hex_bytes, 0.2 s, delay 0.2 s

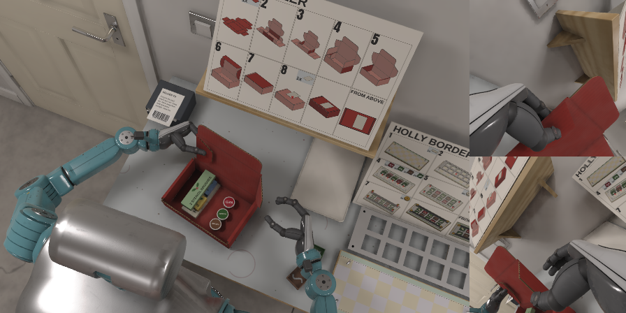R 109 1263 375, -84 2 54, 54 8 84, 44, tips 15 18 124, 21 77 125, 4 76 125. L -77 1263 558, 83 0 -56, -56 -9 -82, 1, tips 16 -30 123, 21 -46 124, 4 -46 125. Base. Camera 2281, 0 92 39, 100 0 0

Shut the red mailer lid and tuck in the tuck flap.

81487D8A18008008008A7800800800800800800800800800800800800800800800FFF800800800800800800800800800800800800
